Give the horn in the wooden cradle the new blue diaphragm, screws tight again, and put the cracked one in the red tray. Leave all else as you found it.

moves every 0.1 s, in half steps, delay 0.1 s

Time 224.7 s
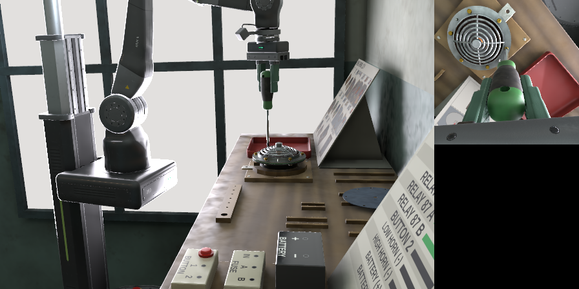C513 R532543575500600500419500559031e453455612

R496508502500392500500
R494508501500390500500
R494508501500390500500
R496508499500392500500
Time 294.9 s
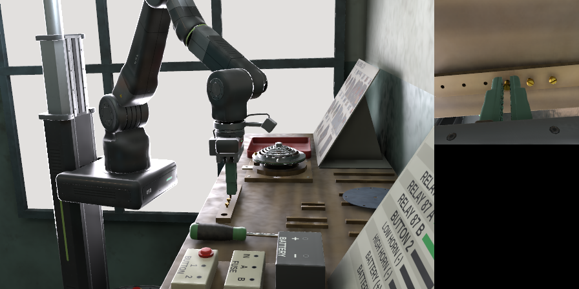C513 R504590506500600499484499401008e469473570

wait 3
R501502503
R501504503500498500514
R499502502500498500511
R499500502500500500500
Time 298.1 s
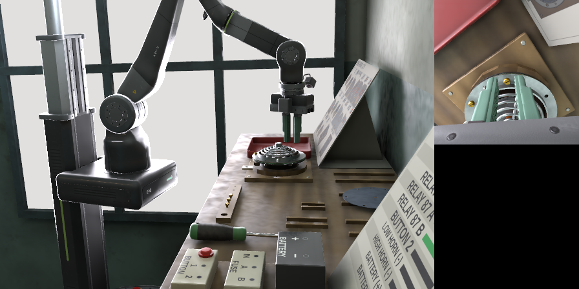C513 R548577573500600500577500436019e479466606

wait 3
R497500498
hold
hold
R499498502
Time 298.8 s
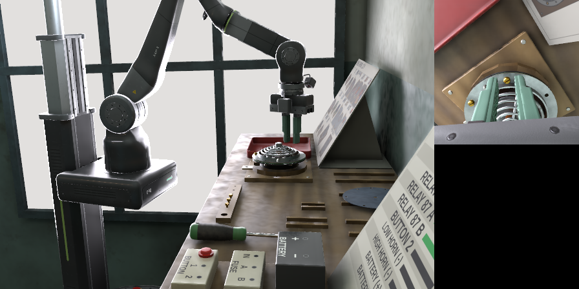C513 R548578573500600500577500436019e479466606

hold
R499504502
R499516502
R499520502
R499518502
R497512501500500500481
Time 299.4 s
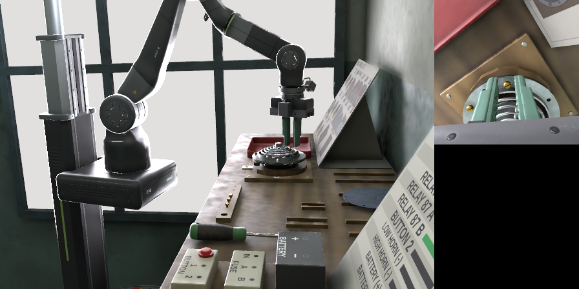C513 R548581573500600500577500436019e481467606

R497504501
hold
hold
hold
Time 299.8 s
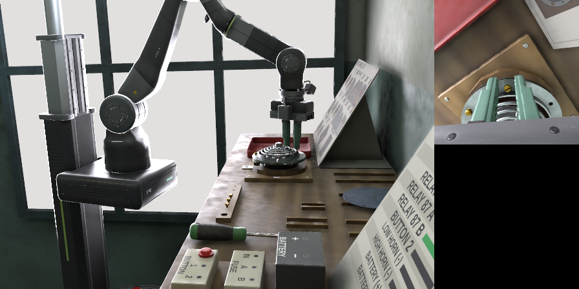C513 R548582573500600500577500436008e481468606

hold
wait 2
R498494499
R498488499
R499484502
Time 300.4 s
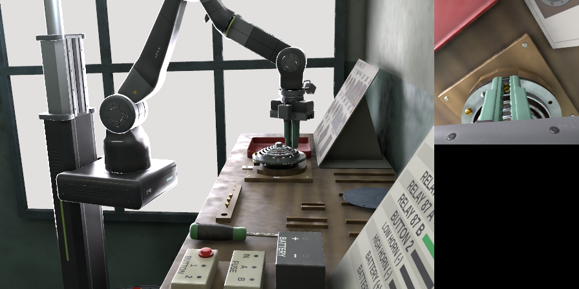C513 R548581573500600500577500436007e481467606

R499484502
hold
hold
hold
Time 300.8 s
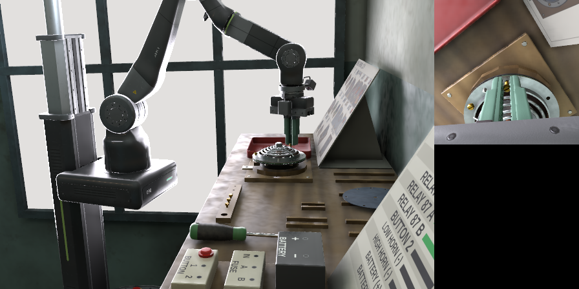C513 R548579573500600500577500436007e480467606

R497478501
R495460494500502500500
R477454470500516500500
R461462441500530500500
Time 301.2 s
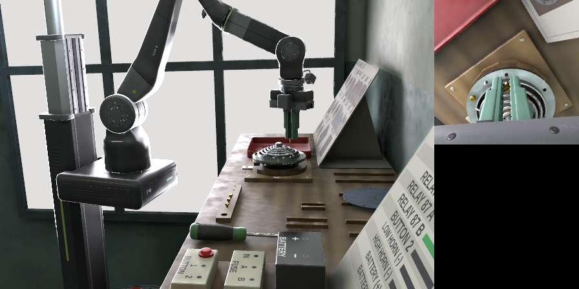C513 R546573570500600500573500432007e476465606

R447472422500538500500
R439486416500540500500
R437498412500542500500
R435504411499542502500
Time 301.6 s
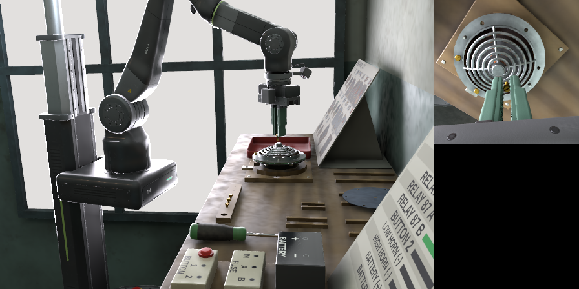C513 R534569552501600500549500413007e470463599

R433508410499542502500
R435510408500542500500
R438514411500544500500
R442520416497546501500
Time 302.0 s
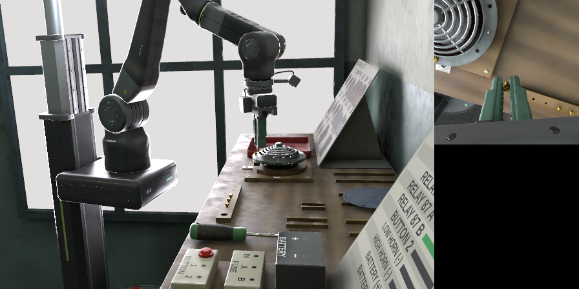C513 R520572531501600501518501402007e467464589

R443536421497544501500
R446552426499538502500
R456552440499530502500
R470544460498520499500
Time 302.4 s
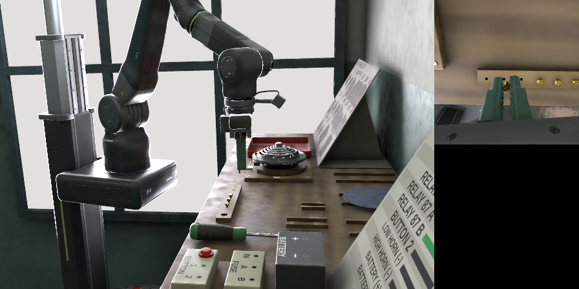C513 R509582515500600500489500401007e468469577

R484526481498510499500
R492514497
hold
hold
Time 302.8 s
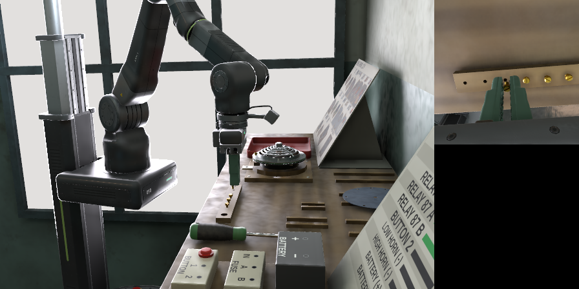C513 R506586512500600500484500401007e468471575

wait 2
R501498503
hold
R499498504
R499498504
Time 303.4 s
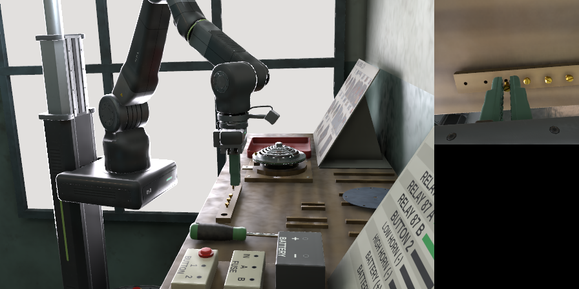C513 R507586512500600500484500401007e468471575

hold
hold
R496502502
R493508503
R495510504
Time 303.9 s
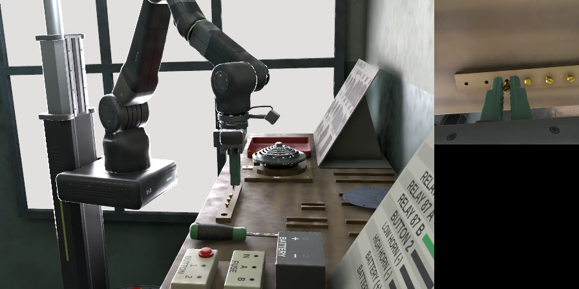C513 R506587512500600500484500401007e469471574

R498508503
R499504502
R499502502
R499502502
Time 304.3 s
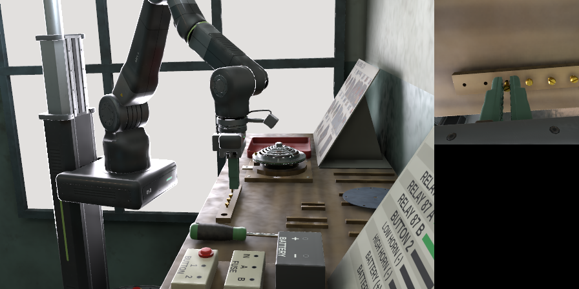C513 R506589513500600500484500401007e469471574

R499502502
R499502502
hold
R498500503
